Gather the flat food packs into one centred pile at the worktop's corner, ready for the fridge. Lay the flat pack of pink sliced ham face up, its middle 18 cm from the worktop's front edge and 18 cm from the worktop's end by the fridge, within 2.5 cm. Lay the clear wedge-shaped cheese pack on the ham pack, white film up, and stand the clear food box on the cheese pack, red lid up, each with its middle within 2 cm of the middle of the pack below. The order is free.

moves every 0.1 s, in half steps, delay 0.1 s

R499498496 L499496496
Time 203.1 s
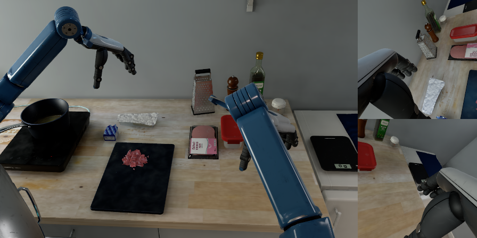C536 R556669437500600500576500565136t521485675i530648677m506649678r482650673l460647646e552644310 L431651532500600500424500435136t521515675i530352677m506351678r482350673l460353646e322658495

R499494496 L499492496
R500482497e499486506 L499482496e508488501
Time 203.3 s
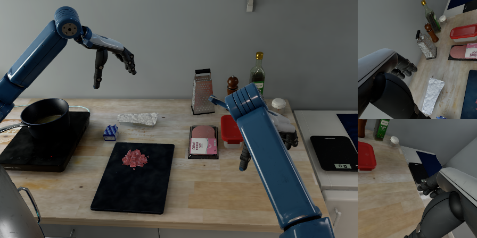C536 R556669436500600500576500565136t521485675i530648677m506649678r482650673l460647646e552644310 L431650532500600500424500435136t521515675i530352677m506351678r482350673l460353646e322658495

R500466497e499470506 L500466497e507470500
R500450497e499454506 L498450497e506456501
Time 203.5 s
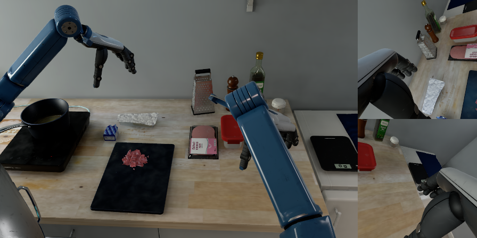C536 R556666437500600500576500565136t521485675i530648677m506649678r482650673l460647646e552641311 L431648532500600500424500435136t521515675i530352677m506351678r482350673l460353646e322655495

R498442494e500450507 L498440497e512452503
R499440496e499450508 L499440496e514454505
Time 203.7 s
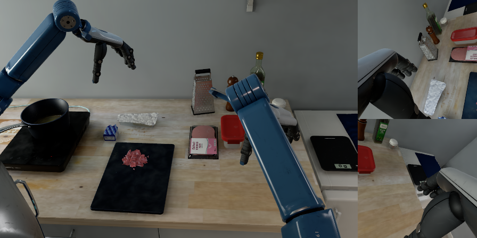C536 R556660436500600500576500565136t521485675i530648677m506649678r482650673l460647646e552636311 L431642532500600500424500435136t521515675i530352677m506351678r482350673l460353646e322650496

R500444497e499452508 L500444497e514454505
R500456497e498458507 L500456497e508460501
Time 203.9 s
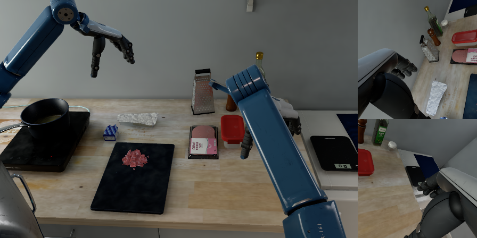C536 R556654436500600500576500565136t521485675i530648677m506649678r482650673l460647646e552630311 L431636532500600500424500435136t521515675i530352677m506351678r482350673l460353646e323645496

R500456497e499458506 L500454497e508458501
R498454497e499458506 L499454496e506458501
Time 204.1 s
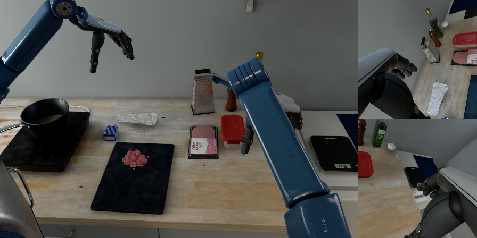C536 R556650437500600500576500565136t521485675i530648677m506649678r482650673l460647646e552626311 L431632532500600500424500435136t521515675i530352677m506351678r482350673l460353646e323640496

R499454496e499458506 L499452496e507460502
R499458496e499462506 L499458496e508464501
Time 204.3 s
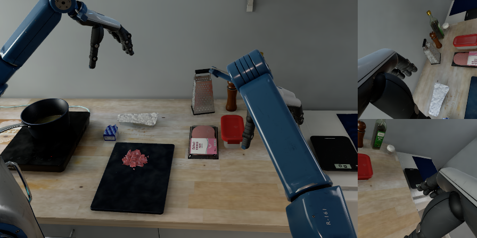C536 R556646437500600500576500565136t521485675i530648677m506649678r482650673l460647646e552622311 L431628532500600500424500435136t521515675i530352677m506351678r482350673l460353646e322636496

R500466497e498466504 L499466496e504466499
R500480497e498478504 L499480496e503478498
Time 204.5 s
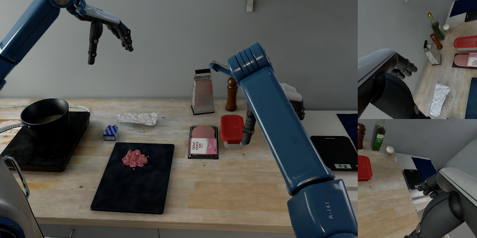C536 R556642437500600500576500565136t521485675i530648677m506649678r482650673l460647646e552618311 L431624532500600500424500435136t521515675i530352677m506351678r482350673l460353646e322632496

hold
hold
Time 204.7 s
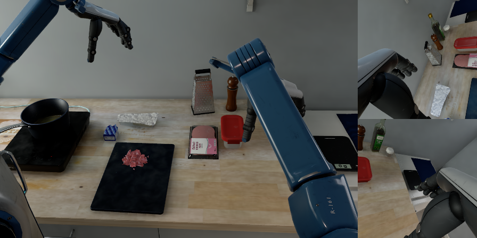C536 R556641437500600500576500565136t521485675i530648677m506649678r482650673l460647646e552616311 L431623532500600500424500435136t521515675i530352677m506351678r482350673l460353646e322631495

hold
R499496496
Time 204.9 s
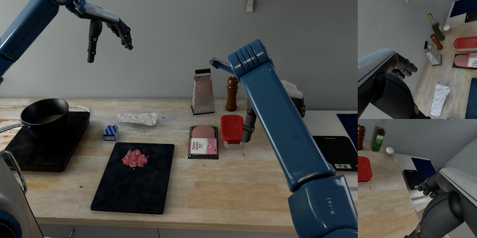C536 R556642437500600500576500565136t521485675i530648677m506649678r482650673l460647646e552617310 L431624532500600500424500435136t521515675i530352677m506351678r482350673l460353646e322631495

hold
hold
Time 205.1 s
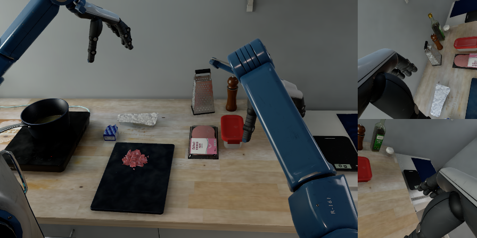C536 R556642437500600500576500565136t521485675i530648677m506649678r482650673l460647646e552617310 L431623532500600500424500435136t521515675i530352677m506351678r482350673l460353646e322631495

Li501500500r500505501
Li502500500m501500500r500533498l502518507
